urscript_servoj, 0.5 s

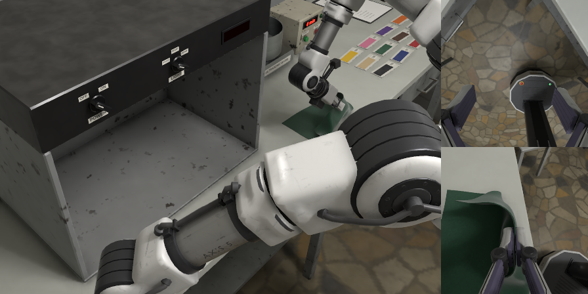R joints 120 78 108 -101 -77 -12, 160 -619 940, -65 -31 -69, -60 77 22, 2. L joints 120 0 68 0 -52 0, 680 247 1120, 0 0 -100, 0 -100 0, 96. Torso joints 838. Camera 595 554 1800, -4 -75 -66, -100 5 1
servoj([2.1030, 1.3536, 1.8912, -1.7681, -1.3492, -0.2090]) # right
rq_move(250) # right
servoj([2.0882, 0.0021, 1.1842, 0.0001, -0.9026, -0.0018]) # left
rq_move(0) # left
set_torso([0.838])

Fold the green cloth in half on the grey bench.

servoj([2.0802, 1.3204, 1.8223, -1.6832, -1.2938, -0.3442]) # right
rq_move(255) # right
servoj([2.0866, 0.0018, 1.1815, 0.0002, -0.9042, -0.0015]) # left
